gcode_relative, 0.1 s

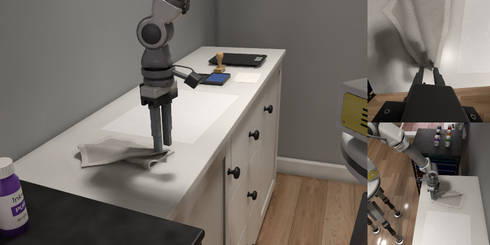R 385 365 839, 0 1 -100, 57 -82 0, 24. Camera -356 617 1207, 86 -35 -38, -40 -92 -4

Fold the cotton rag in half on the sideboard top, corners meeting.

G91 G1 X0.5 Y2.3 Z6.1 A0.0 B0.0 C0.5 S42.3
